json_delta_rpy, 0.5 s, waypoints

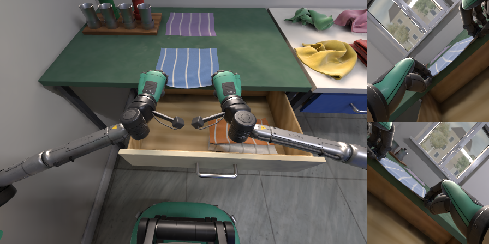R 578 -95 788, 71 -1 -71, 70 17 70, 0, tips 16 45 122, 21 55 125, 4 56 125, -13 51 122, -28 53 110. L 577 95 786, 70 0 -71, -70 18 -69, 0, tips 16 -46 122, 22 -56 125, 5 -55 124, -12 -52 122, -28 -54 110. Base. Camera 198 3 1152, 52 3 -85, 4 -100 -1

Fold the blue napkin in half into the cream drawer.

{"right": {"position": {"x": -2.2, "y": 0.2, "z": 11.2}, "rotation": {"roll": -0.1, "pitch": 1.6, "yaw": 0.5}, "thumb": {"thumb_x": 2.0, "thumb_y": 15.9, "thumb_z": -7.0}, "index": {"index_x": -0.9, "index_y": -12.1, "index_z": -4.8}, "middle": {"middle_x": 0.1, "middle_y": -7.1, "middle_z": -2.9}, "ring": {"ring_x": 0.0, "ring_y": -1.1, "ring_z": 0.0}, "little": {"little_x": 0.0, "little_y": -1.0, "little_z": 0.0}}, "left": {"position": {"x": -0.7, "y": -0.1, "z": 14.0}, "rotation": {"roll": 0.2, "pitch": 1.6, "yaw": 0.0}, "thumb": {"thumb_x": 0.7, "thumb_y": -13.6, "thumb_z": -6.0}, "index": {"index_x": -1.6, "index_y": 11.2, "index_z": -4.1}, "middle": {"middle_x": 0.2, "middle_y": 3.7, "middle_z": -1.4}, "ring": {"ring_x": 0.0, "ring_y": -0.3, "ring_z": 0.0}, "little": {"little_x": 0.1, "little_y": 0.0, "little_z": 0.0}}, "base": {"forward": 0.0, "left": 0.1, "turn_left": 0.0}}
